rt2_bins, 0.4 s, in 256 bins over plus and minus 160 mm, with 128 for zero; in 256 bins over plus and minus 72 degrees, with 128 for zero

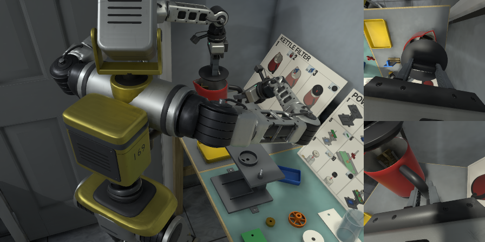R 583 -110 104, 24 77 -59, 96 -29 1, 20. L 546 -5 221, 0 0 -100, 85 53 0, 55. Base. Camera -470 -418 841, 68 37 -63, 48 -88 0

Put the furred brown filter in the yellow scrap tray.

0 128 128 128 128 128 128 141 128 128 128 128 128 128 151 128 128 128
